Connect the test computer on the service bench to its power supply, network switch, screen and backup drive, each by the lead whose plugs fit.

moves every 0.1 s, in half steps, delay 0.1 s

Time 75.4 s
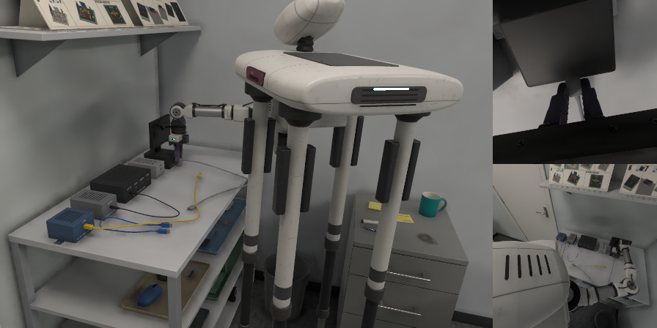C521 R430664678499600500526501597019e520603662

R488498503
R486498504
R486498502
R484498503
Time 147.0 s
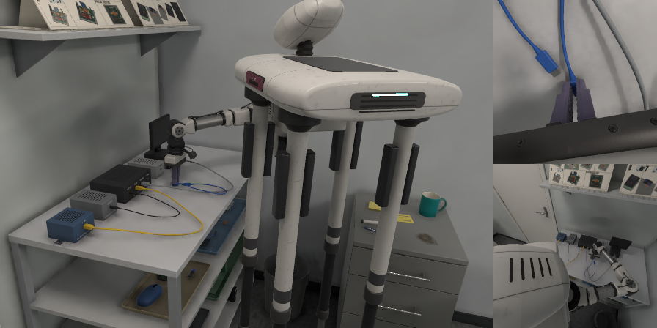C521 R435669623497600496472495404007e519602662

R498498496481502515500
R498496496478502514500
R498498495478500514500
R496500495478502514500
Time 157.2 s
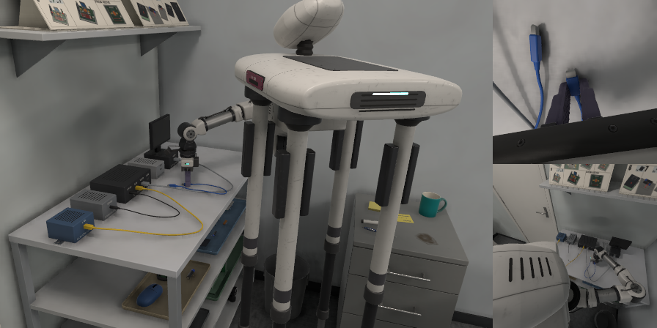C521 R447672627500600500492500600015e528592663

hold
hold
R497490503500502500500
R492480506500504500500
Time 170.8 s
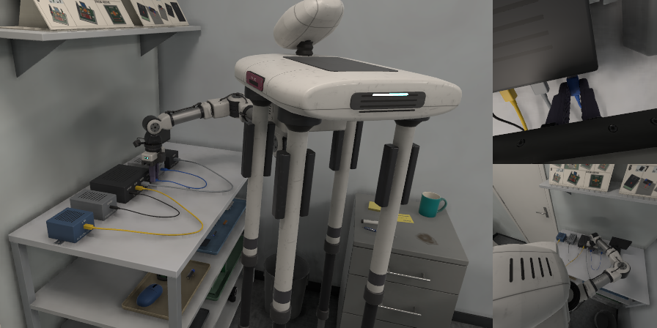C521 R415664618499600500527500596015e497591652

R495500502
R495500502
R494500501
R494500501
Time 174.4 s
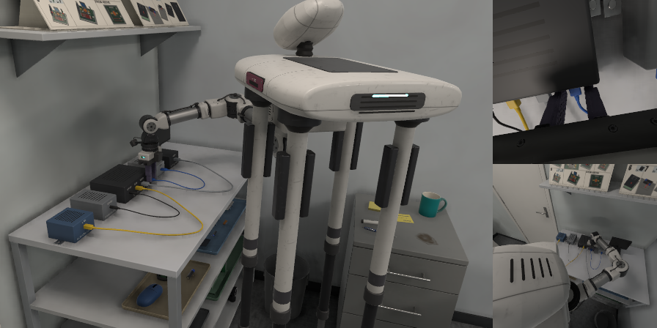C521 R411664619500600500527500596023e495591651

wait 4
R502484499500502500500
R505468498500502500503
R509452496
R514444492500502500516e513464501
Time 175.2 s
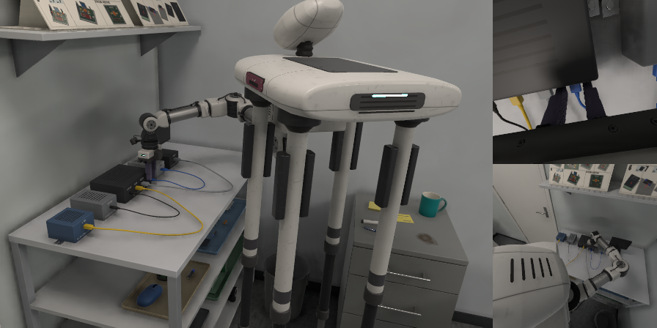C521 R412661618500600500528500596023e495590651

R518436486
R522430479500500500521
R524428476
R524428476500500500513e515456495
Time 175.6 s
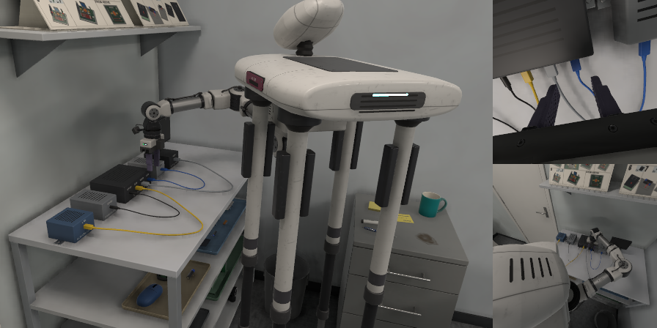C521 R415648616499600500528500596051e498582651

R523432477
R521434478499500498514
R519434474e503490497
R517432470500500500515
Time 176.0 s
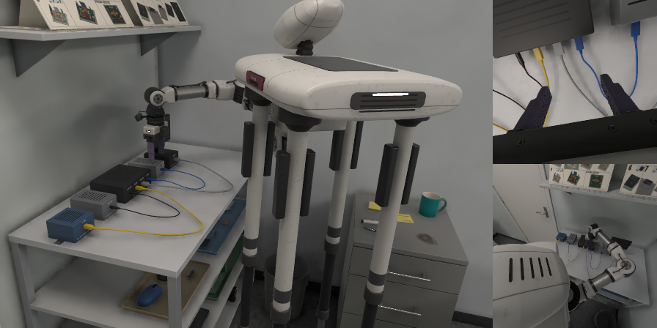C521 R420634611499600500528500596077e502574650

R517430470
R519430474502500499513
R518438477
R514446478499500498505
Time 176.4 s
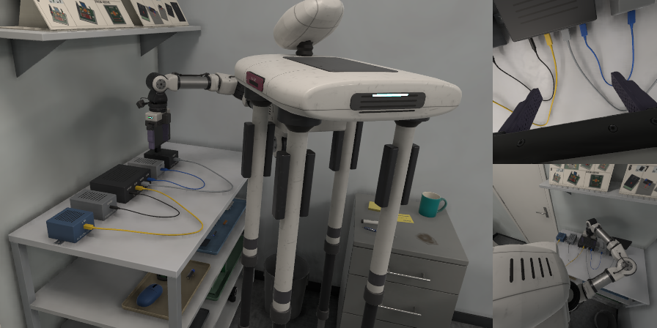C521 R424619605499600500528500596105e502570649

R510460483
R505472487
R501486493
R501494497
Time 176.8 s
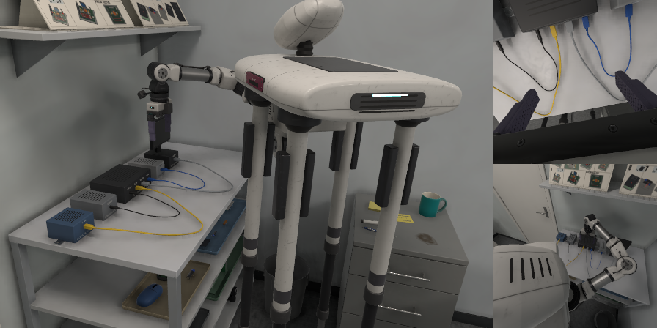C521 R426610601500600500529500596110e503566647

R500500500
hold
hold
hold
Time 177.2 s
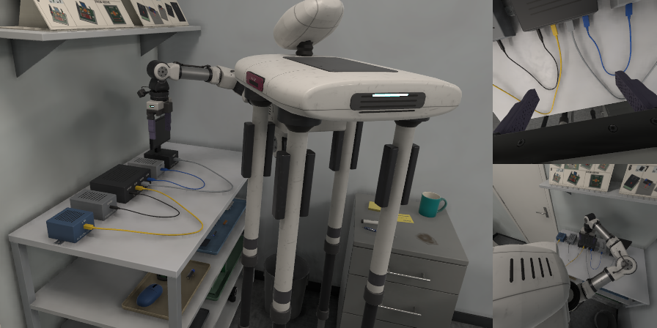C521 R426610601500600500529500596110e502566647

hold
hold
hold
hold
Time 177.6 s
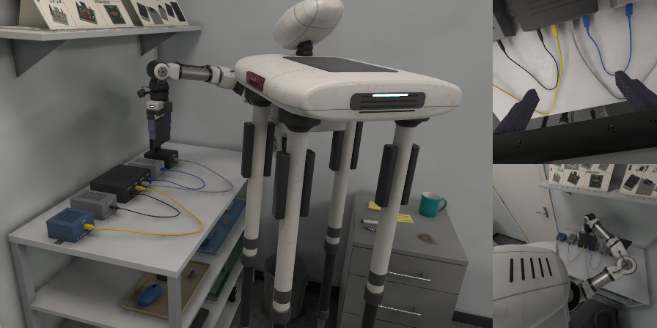C521 R426610601500600500528500596110e502566647

done
